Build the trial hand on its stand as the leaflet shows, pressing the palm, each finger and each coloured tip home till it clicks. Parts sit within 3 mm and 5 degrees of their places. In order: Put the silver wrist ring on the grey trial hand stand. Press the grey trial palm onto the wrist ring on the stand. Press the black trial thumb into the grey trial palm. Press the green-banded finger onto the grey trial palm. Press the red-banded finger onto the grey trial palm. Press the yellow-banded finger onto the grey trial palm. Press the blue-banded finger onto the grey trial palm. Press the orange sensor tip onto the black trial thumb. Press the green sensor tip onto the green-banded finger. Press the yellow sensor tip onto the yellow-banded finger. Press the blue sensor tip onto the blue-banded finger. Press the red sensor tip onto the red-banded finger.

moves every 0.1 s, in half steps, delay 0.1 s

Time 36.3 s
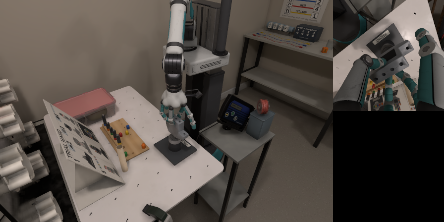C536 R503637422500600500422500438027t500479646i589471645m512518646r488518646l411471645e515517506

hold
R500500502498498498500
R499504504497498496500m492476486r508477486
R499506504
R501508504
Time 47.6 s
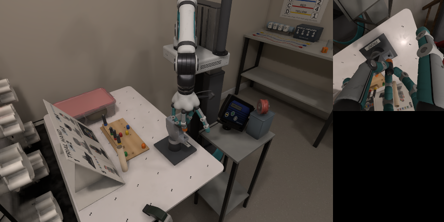C536 R514636410500600500426500433015t500488646i591470645m510514646r490514646l401468640e519524499

R501508504
hold
hold
R500498502496500503500
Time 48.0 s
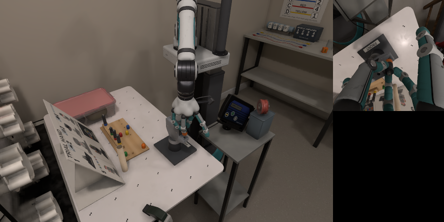C536 R514639410501600500426500433015t500488646i591470645m510514646r490514646l401468640e519524499

R501498504495500507500
R501502506
R501506504
R500510502
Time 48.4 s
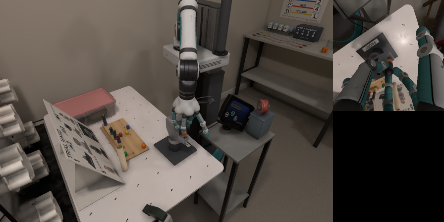C536 R514639411497600498426497433015t500488646i591470645m510514646r490514646l401468640e519523499

R500508502
R501504504
hold
Rt500519488m485484487r513485488
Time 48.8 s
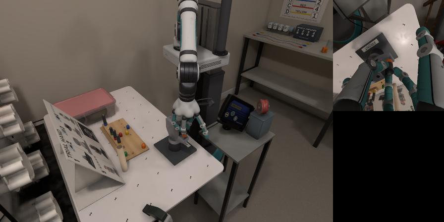C536 R514641411497600498426497433015t500488646i591470645m510514646r490514646l401468640e519524499

Rt500521486m484482485r514482486
R498500502t500525482m482479482r516480483
R498506502
R500512502
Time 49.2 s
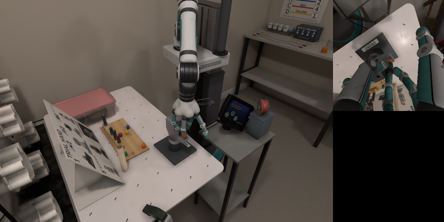C536 R513642411497600498426497433015t500488646i591470645m511514646r491514646l401468640e519524498

R501514504
R501514504
R501514504
R501518504
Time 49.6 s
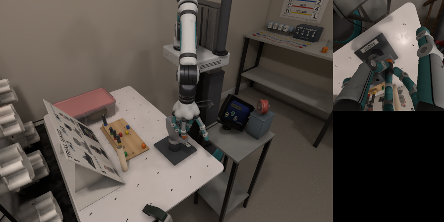C536 R514644410497600498426496433014t500488645i591470645m511514646r491514646l401468640e519525498

R501518504
Rt500526480m484479483r514480484
R498510502
R498502502
R498496502
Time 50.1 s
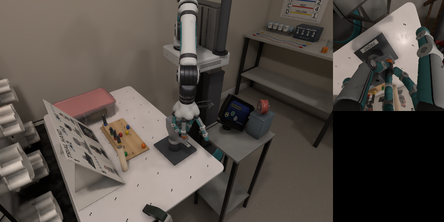C536 R514644411497600498426497433014t500488645i591470645m511514646r490514646l401468640e519525498

R500490502
hold
hold
Rt500520486m488484488r511484489
R500492502t500507496m496494497r504494497
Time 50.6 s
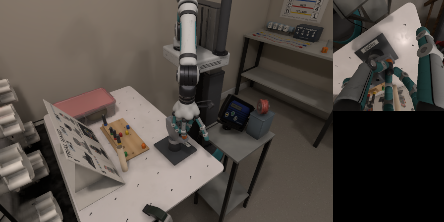C536 R514643411498600498426497433015t500487646i591470645m511514646r490514646l401468640e519525498

R500494502t500499500m500501500r500501500
R500496502
R501498504t500500499m500501499r500501499
R501496504t500500499r500500499
R501474504t500498499m502502499r498502499
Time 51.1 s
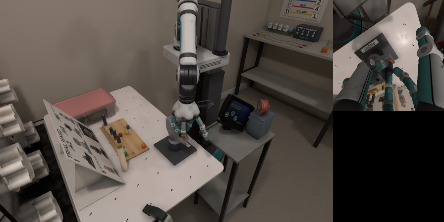C536 R514643411498600498426497433020t500485646i591470645m512515646r489516646l401468640e519525498

R497448505498500500500t500491500i507498496m504506500r495505500l496498497
R478430513488500502500t500486500i512496493m506509500r492509500l494498496
R456428523478502502500t500489501i515495489m504506501r494507501
R438444529470502504500i513496490r497504501l492497493
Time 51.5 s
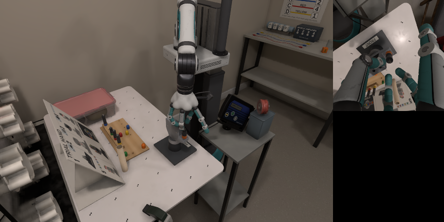C536 R509630412496599489425490434039t500473646i601467639m516522646r483523646l397467638e518516507

R431468532466500505500i510497491r500500501
R421486534467500509500i507498494
R412494538469502510500i505499496r501499500
R404500540482504510500
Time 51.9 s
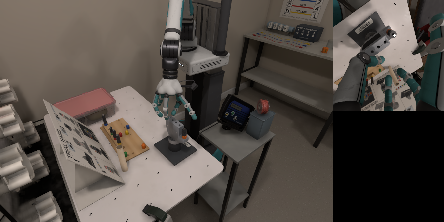C536 R492626418491594466426471439041t500472647i612464630m517523647r483523647l394465635e514507521

R398506541493504507500
R398512539501504506500
R400520540504504507500l497499497
R400524538504504507500l496499497
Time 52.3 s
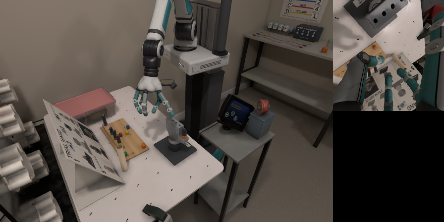C536 R470629427486592465426466442041t500472647i613463629m517523647r483523647l394465635e507507523

R402526538503504505500
R402530538503504505500
R404536540505504505500l496499497
R407542537511504502500l496499496
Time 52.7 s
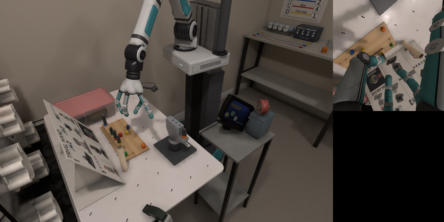C536 R448636435482593468426466443041t500472647i613464629m517523647r483523647l391465633e498510521

R413544534518504496500
R422546528524504489500l497499497
R433546524529502484500
R441552520531502480500
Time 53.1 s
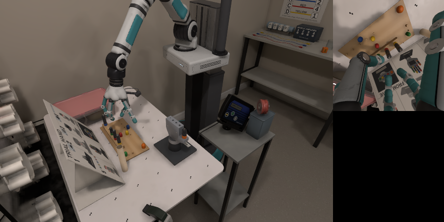C536 R431647441489598485422482440041t500472647i613464629m517523647r483523647l388464630e485521514

R449558518529502480500
R466558515520502486500
R484548509509500494500
R495526505
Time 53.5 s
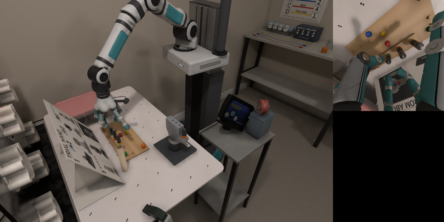C536 R423659444500600500421500439041t500472647i613464629m517523647r483523647l387464629e476535507

R498506502500500500500
hold
hold
R500508502t500502500m499499500r501498500
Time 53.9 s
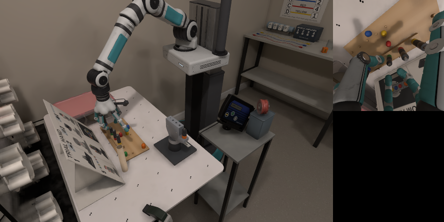C536 R423660444500600500421500439041t500472647i613464629m517523647r483523647l387464629e475536507

R502516502t500505500m497496500r503496500
R502524502r503496500
R500528502t500505500m497496500r503496500
R501524504t500505500m496496500r503496500
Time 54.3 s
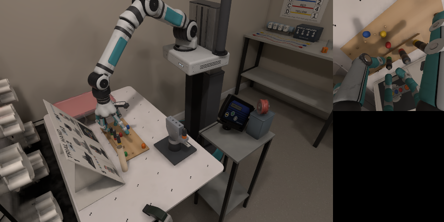C536 R423665444500600500421500439031t500476647i613464629m514519647r486519647l387464629e474539505

R501516504t500505500m497496500r503496500
R500506502t500505500m497495500r503495500
Rt500505500m497495500r503495500
Rt500505500m496495500r504495500
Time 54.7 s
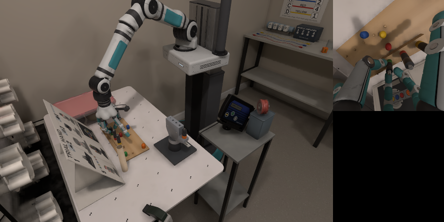C536 R423668444500600500421500439020t500483647i613464629m511515647r489514647l387464629e473540505

Rt500505500m496495499r504495499
Rt500505500m496495499r504495499
Rt500505497m496495497r504495497
Rt500516490i496501503m491488491r509488491l505501504
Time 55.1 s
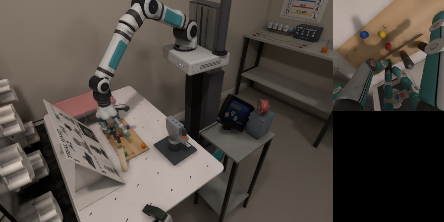C536 R423668444500600500421500439013t500486648i613464629m509512648r491511648l387464629e473540505

Rt500525481i494502505m486480483r514481483l506502505
R500496502t500527479i494502505m484479482r515479482l506502505
R501478504i494502505r515480483l506502505
R503456504i494502505m485479482l506502505
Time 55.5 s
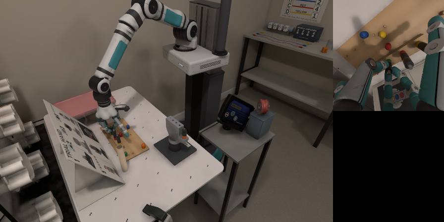C536 R423666444500600500421500439010t500487646i607466634m508511646r492510646l394465634e474539505

R509430502496500503500i494502505l506502504
R518416500491500506500t500525481i494502504l506502504
R534416497482500514500i494502504l506502504
R550426496475500519500i493502504l507502504
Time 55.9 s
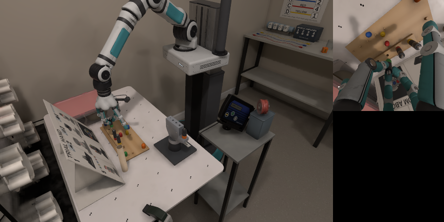C536 R427650443494600493421491439010t500487645i599468640m508511646r492510646l401468639e481526512

R562436494471500520500i493502504l507502504
R566440493469500518500l507502504
R575442489474500511500i495502503l506502503
R583440487482500504500
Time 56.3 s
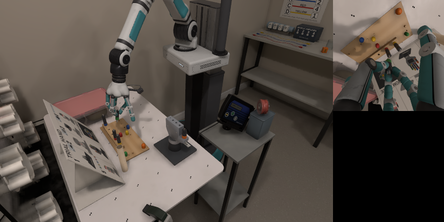C536 R441637440482594472424469444010t500487645i593470644m508511646r492510646l408470644e495511522

R591442486489498498500
R595446485495498495500
R597450485498498492500
R596454483500498492500
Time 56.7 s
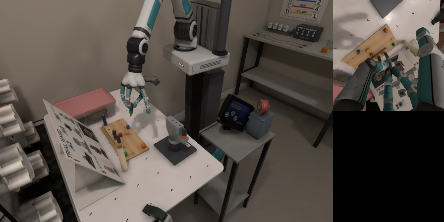C536 R461626436484593467423467445010t500487645i591471645m508511646r492510646l411471645e506504529

R598460482506498489500
R598466480516500487500
R590474482525500485500
R582484482532500485500
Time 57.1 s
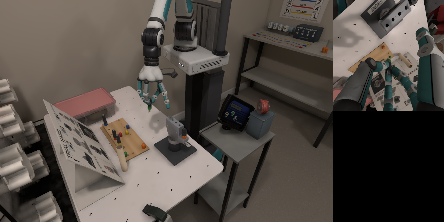C536 R482619432492597477421480442010t500487645i591471645m508511646r492510646l411471645e512503529

R578502482534498487500
R575518485533498489500
R551534490521500492500
R526538497509500496500
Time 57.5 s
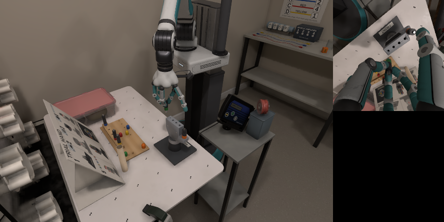C536 R497622429499600499421499439010t500487645i591471645m508511646r492510646l411471645e514509517

R509526502
hold
hold
hold
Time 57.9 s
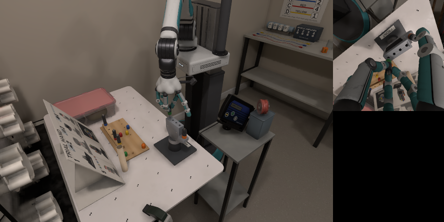C536 R498626429500600500421500439010t500487645i591471645m508511646r492510646l411471645e513510515

R501500504498500500500
R503504504495500503500
R503506504
R503508504
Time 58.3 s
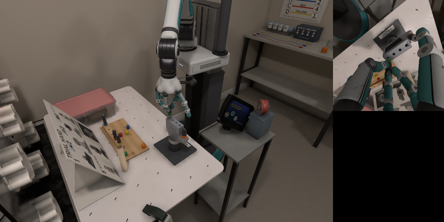C536 R498627429499600498421498439010t500487645i591471645m508511646r492510646l411471645e514510516

R500510502
R500508502
R501504504m486478481
R501500504
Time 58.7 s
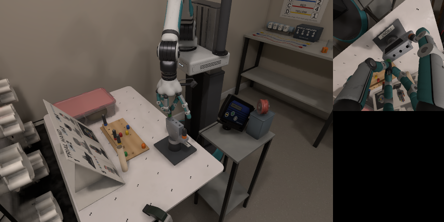C536 R498629429499600498421498439010t500487645i591471645m508511646r492510646l411471645e514510515

hold
hold
R500504502
R500510502
R501514504
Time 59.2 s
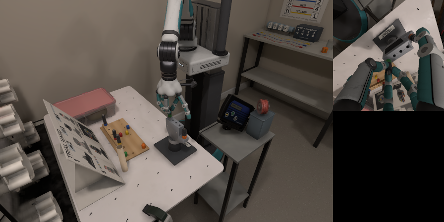C536 R498630429499600498421498439010t500487645i591471645m508511646r492510646l411471645e514511514

R501514504
R500512502
R501518504
R501518504
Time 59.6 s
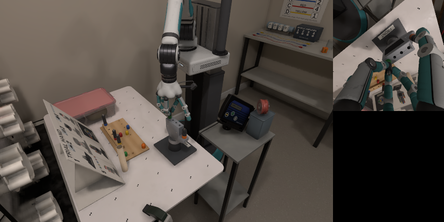C536 R498632429499600497421497439009t500487645i591471645m508511646r492510646l411471645e513511514

Rm485480483r515480483
R501508504
R501502504
R501496504
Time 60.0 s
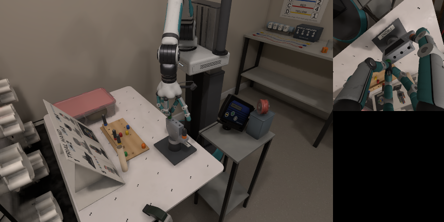C536 R498632429499600497421497439010t500487645i591471645m508511646r492510646l411471645e513511514

R501490504
hold
hold
Rt500520487m488484488r512484488
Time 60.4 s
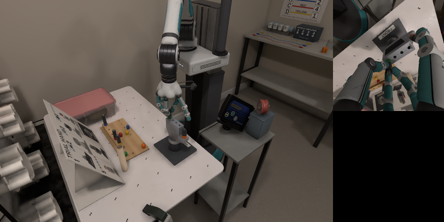C536 R498631429499600498421498439010t500487645i591471645m508511646r492510646l411471645e514511514

Rt500507496m496494496r504494496
R502494502t500499500m500500499r500500499
R502496502m500501500r500501500
Rt500500499m500500499r500500499
R501494504t500500499m500500499r500500499
R501476504t500498499m502502499r499502499
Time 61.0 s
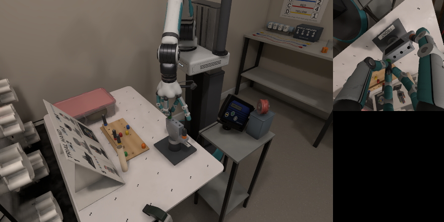C536 R498631429499600498421498439015t500485646i591471645m509513647r491512647l411471645e514511514

R496452503t500492500i507497496m505506500r496506499l492498496
R476442505492500502500t500488501i513496492m507509500r493510500l485495491
R455446509484500503500t500488502i513496492m507509501r493510501l484495490
R435468513475500507500t500493501i512496491l485495490
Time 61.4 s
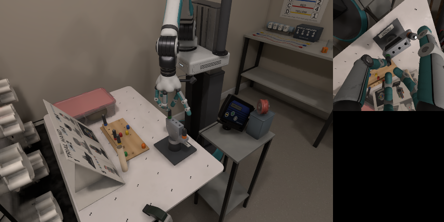C536 R494622429498600494421494439031t500476646i599468640m514519646r486519646l402468640e513507521

R423492513467500511500i510496492
R417512513466500513500i508497493l493498494
R413522511470502514500i506498495
R408530510480502514500
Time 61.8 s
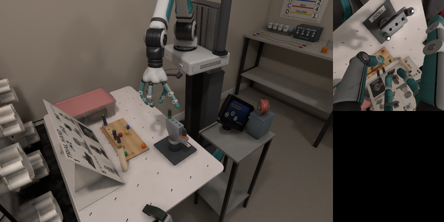C536 R478621431491595472422475442042t500471646i610464631m517523647r483524647l390464631e510503529

R404538511490502512500l498499498
R402544511498500509500
R404548511503500505500
R408552508513502502500
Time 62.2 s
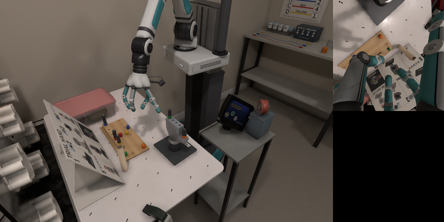C536 R457630432484593466424466445042t500471646i613463629m517523647r483524647l387463629e501508524

R416554507520502496500
R426552507527500491500
R436550507530500486500
R444554505529500484500
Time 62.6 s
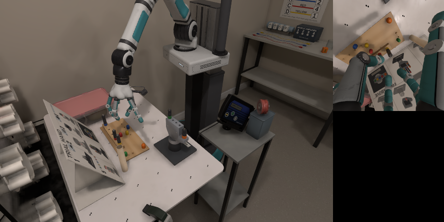C536 R439642434489598482422480440042t500471646i613463629m517523647r483524647l387463629e489520513

R452560504527500482500
R466558503520502488500
R482548504511502494500
R495524503
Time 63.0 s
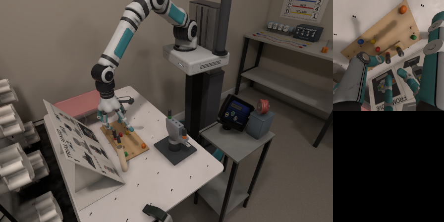C536 R430654435500600499421499439042t500471646i613463629m517523647r483524647l387463629e479535504

hold
hold
hold
R500508502t500501500m499498500r501498500
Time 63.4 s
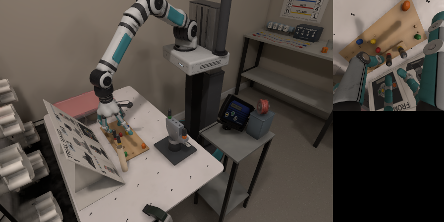C536 R430656435500600500421500439042t500471646i613463629m517523647r483524647l387463629e479536504

R500518502500498500500t500505500m497496500r503496500
R500526502m497496500r503496500
R500528502t500505500m497496500r503496500
R501524504t500505500m496495500r503495500
